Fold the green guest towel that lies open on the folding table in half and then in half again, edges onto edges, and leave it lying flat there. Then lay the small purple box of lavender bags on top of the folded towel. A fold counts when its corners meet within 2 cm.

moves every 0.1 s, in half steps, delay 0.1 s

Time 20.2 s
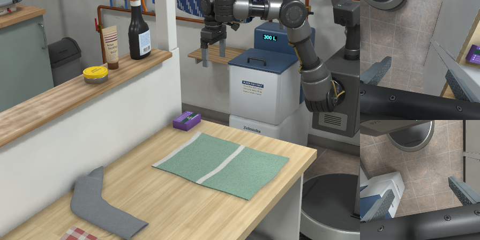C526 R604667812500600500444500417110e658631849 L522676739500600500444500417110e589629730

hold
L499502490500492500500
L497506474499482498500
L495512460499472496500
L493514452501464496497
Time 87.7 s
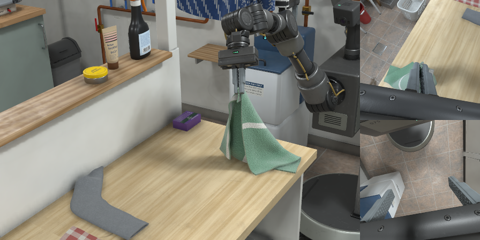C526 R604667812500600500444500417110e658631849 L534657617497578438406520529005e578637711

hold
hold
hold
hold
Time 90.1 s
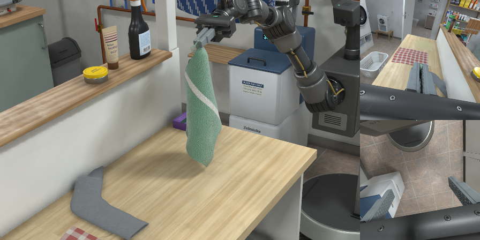C526 R603667812500600500444500417110e658631849 L503618618448522417416502554005e577636719

hold
hold
hold
hold
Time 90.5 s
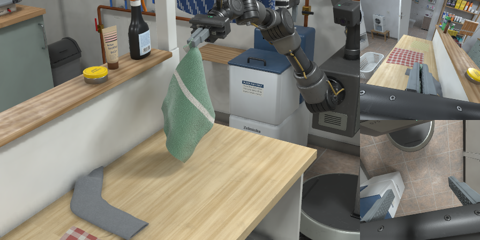C526 R604667812500600500444500417110e658631849 L500618619446521418417501555005e576637718

hold
hold
hold
hold
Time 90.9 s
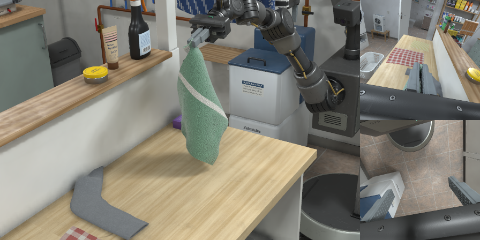C526 R604667812500600500444500417110e658631849 L500618619446521418417501555005e576637718

hold
hold
hold
hold
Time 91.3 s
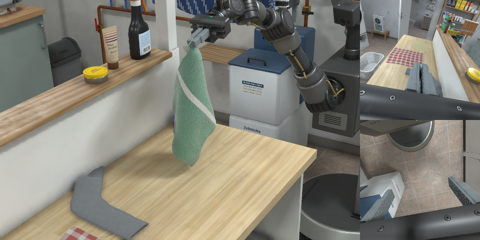C526 R604667812500600500444500417110e658631849 L500618619446521418417501555005e576637718

hold
hold
hold
hold
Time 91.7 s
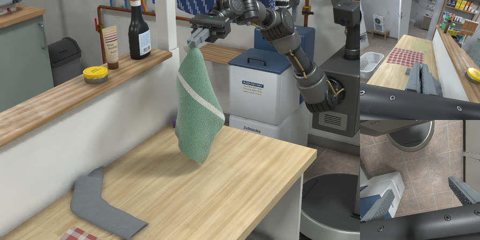C526 R604667812500600500444500417110e658631849 L500618619446521418417501555005e576637718

hold
hold
hold
hold
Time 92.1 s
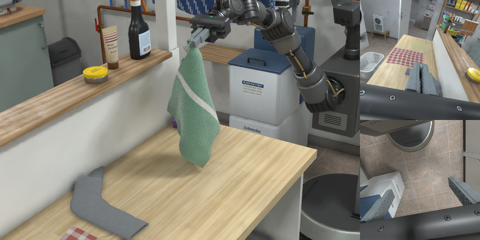C526 R604667812500600500444500417110e658631849 L500618619446521418417501555005e576637718

hold
hold
hold
hold
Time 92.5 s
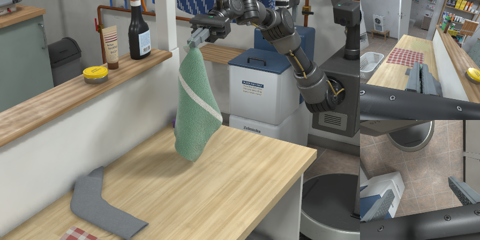C526 R604667812500600500444500417110e658631849 L500618619446521418417501555005e576637718

hold
hold
hold
hold
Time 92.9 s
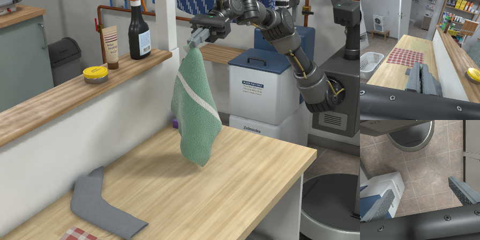C526 R604667812500600500444500417110e658631849 L500618619446521418417501555005e576637718

hold
hold
hold
hold
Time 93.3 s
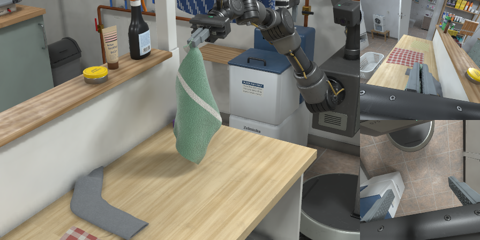C526 R604667812500600500444500417110e658631849 L500618619446521418417501555005e576637718

hold
hold
hold
hold
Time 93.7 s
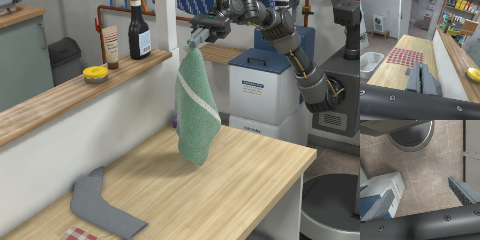C526 R604667812500600500444500417110e658631849 L500618619446521418417501555005e576637718

hold
hold
hold
hold
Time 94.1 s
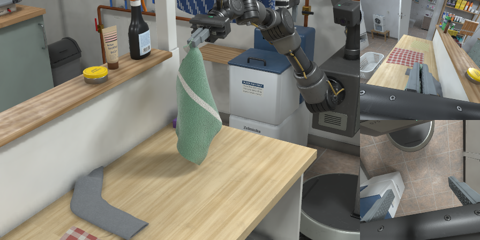C526 R604667812500600500444500417110e658631849 L500618619446521418417501555005e576637718

hold
hold
hold
hold
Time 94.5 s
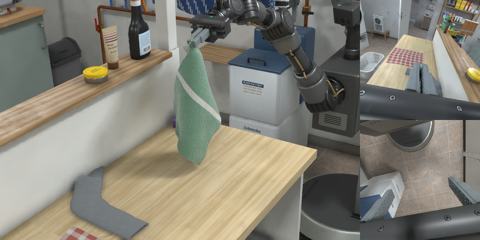C526 R604667812500600500444500417110e658631849 L500618619446521418417501555005e576637718

hold
hold
hold
hold
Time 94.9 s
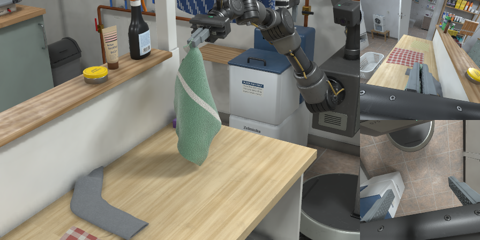C526 R604667812500600500444500417110e658631849 L500618619446521418417501555005e576637718

hold
hold
hold
hold
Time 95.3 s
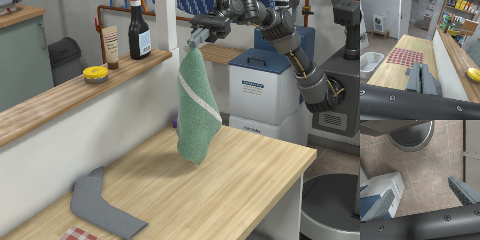C526 R604667812500600500444500417110e658631849 L500618619446521418417501555005e576637718

hold
hold
hold
hold
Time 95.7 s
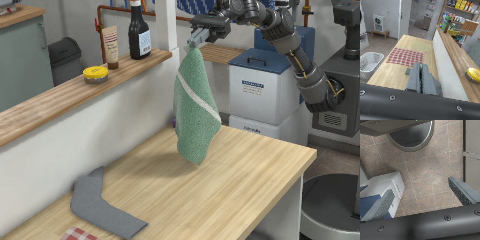C526 R604667812500600500444500417110e658631849 L500618619446521418417501555005e576637718

hold
hold
hold
hold
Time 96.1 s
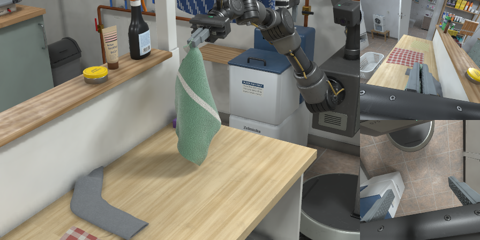C526 R604667812500600500444500417110e658631849 L500618619446521418417501555005e576637718

hold
hold
hold
hold
